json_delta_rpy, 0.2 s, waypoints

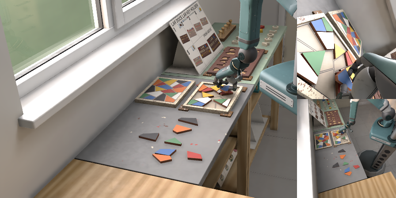R 504 113 31, 18 -23 -96, 81 58 1, 13, tips 17 27 106, 17 66 108, 6 43 67. Base. Camera -1030 974 866, 85 -28 -44, -34 -94 -8

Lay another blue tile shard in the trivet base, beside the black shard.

{"arm": {"position": {"x": 4.2, "y": -25.7, "z": 0.4}, "rotation": {"roll": -0.2, "pitch": -0.1, "yaw": -2.7}, "grip": 0.10, "thumb": {"thumb_x": -0.1, "thumb_y": 0.7, "thumb_z": -0.6}, "index": {"index_x": 0.0, "index_y": -3.0, "index_z": -1.0}, "middle": {"middle_x": 0.0, "middle_y": 0.0, "middle_z": 0.4}}, "base": {"forward": 1.1, "left": 0.0, "turn_left": 0.0}}
